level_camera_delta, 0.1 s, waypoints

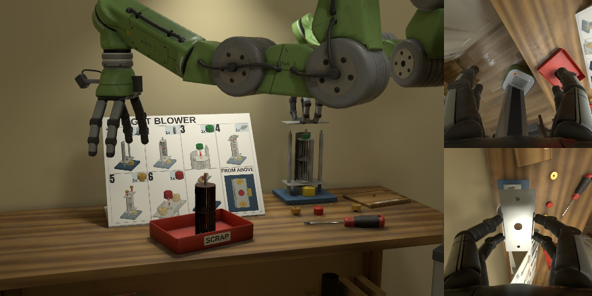R 244 197 1602, 0 100 -1, 25 -1 -97, 51, tips 18 -33 146, 18 34 146, -18 34 146, -18 -33 146. L -201 185 1074, 0 100 0, 30 0 96, 126, tips 18 74 147, 18 -74 147, -18 -74 147, -18 74 147. Base. Camera 1298, 0 18 98, 100 0 0

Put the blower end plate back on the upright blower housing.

R507515519501502500486t500513497i500480495m500480495r500520495 L500500499 B500500500
